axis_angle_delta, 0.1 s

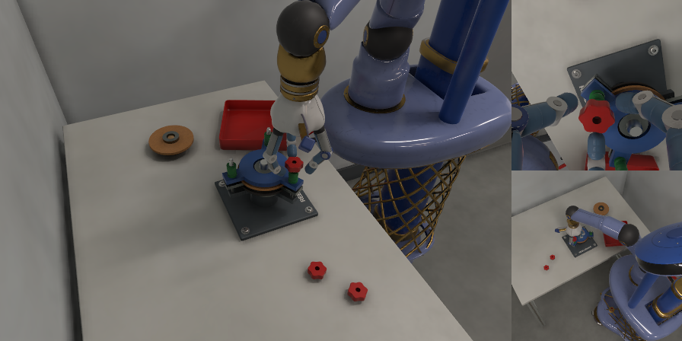R 421 266 147, 0 0 -100, 69 -72 0, 42, tips 0 -29 147, 25 15 147, -25 14 147. Camera 673 758 647, -25 -68 -69, -94 35 -1

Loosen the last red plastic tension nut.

position: 0.0 0.0 0.1; rotation: 0.00 0.00 -1.00 29.0; gripper: 4.2; thumb: 0.0 0.0 0.0; index: 0.1 -0.1 0.0; middle: 0.0 0.0 0.0
